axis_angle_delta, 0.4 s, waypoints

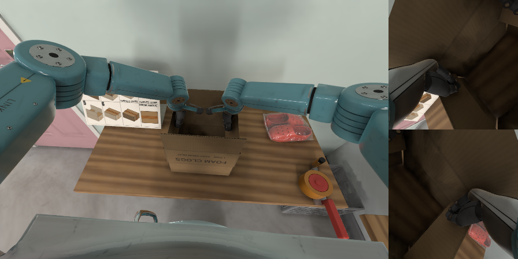R 507 -111 974, -33 -17 -93, 94 0 -34, 0, tips 15 47 123, 24 50 125, 6 48 124. L 509 103 975, -32 17 -93, -94 1 33, 0, tips 14 -46 123, 22 -50 125, 5 -50 123. Base. Head 4 54. Camera 98 5 1516, 59 4 -81, 7 -100 0

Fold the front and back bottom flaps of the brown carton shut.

right position: -0.1 0.3 0.3; rotation: 0.89 0.09 -0.46 2.2; thumb: 0.4 3.0 -1.7; index: -0.5 -2.1 -1.1; middle: -0.2 -1.0 -0.6
left position: -0.1 -0.1 0.3; rotation: -0.85 0.27 0.46 2.5; thumb: 0.5 -1.9 -1.0; index: -0.2 1.2 -0.6; middle: 0.0 -0.2 0.0
base: 0.0 0.0 0.0
head: -0.1 0.0
